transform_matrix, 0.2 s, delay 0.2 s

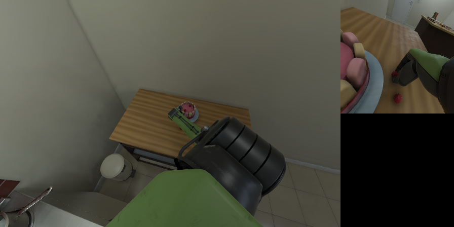R 307 -437 895, 5 -20 -98, -97 -25 0, 6, tips 15 31 124, 15 60 126, 6 44 67, -10 42 59. Base. Camera 103 -49 1689, 42 -40 -82, -68 -73 0
matrix: 0.245 -0.968 0.052 0.307 -0.947 -0.251 -0.200 -0.437 0.207 0.000 -0.978 0.895; gripper: 0.006; thumb: 0.015 0.031 0.124; index: 0.015 0.060 0.126; middle: 0.006 0.044 0.067; ring: -0.010 0.042 0.059
base: 0.000 0.000 0.000

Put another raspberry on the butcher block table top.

matrix: 0.246 -0.968 0.052 0.307 -0.947 -0.252 -0.199 -0.437 0.206 0.000 -0.979 0.894; gripper: 0.008; thumb: 0.015 0.029 0.124; index: 0.015 0.063 0.126; ring: -0.010 0.042 0.060
